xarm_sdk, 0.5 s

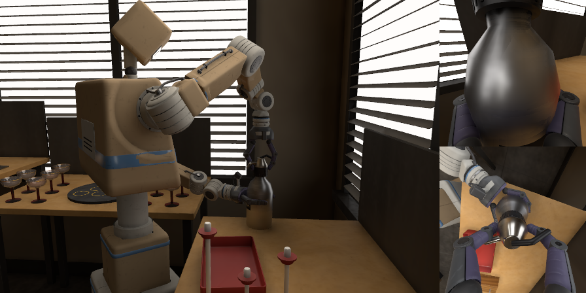R 450 -101 1008, 0 0 -100, 93 -36 0, 48, tips 0 -33 146, 0 32 147. L 465 -131 889, 47 -88 0, -88 -47 -1, 61, tips 0 44 145, 0 -34 143. Base. Camera -295 -1030 1286, 52 84 -17, 85 -52 -1
right.set_servo_cartesian([450.2, -101.2, 1007.5, 179.8, 0.1, 68.9])
right.set_gripper_position(325)
right.move_thumb(0.0, -32.6, 145.9)
right.move_index(0.0, 32.3, 147.1)
left.set_servo_cartesian([464.8, -130.9, 889.0, -62.5, -89.6, -179.4])
left.set_gripper_position(413)
left.move_thumb(0.0, 43.5, 145.0)
left.move_index(0.0, -34.4, 143.3)
base.move(0.0, 0.0, 0.0)

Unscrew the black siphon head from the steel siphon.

right.set_servo_cartesian([450.9, -102.3, 1059.6, 179.8, 0.2, 22.2])
right.set_gripper_position(383)
right.move_thumb(0.0, -36.6, 145.9)
right.move_index(0.0, 36.6, 146.9)
left.set_servo_cartesian([464.6, -129.7, 888.5, -10.1, -89.5, -232.1])
left.set_gripper_position(312)
left.move_thumb(0.0, 3.5, 133.0)
left.move_index(0.0, 16.6, 123.3)
base.move(0.0, 0.1, 0.0)
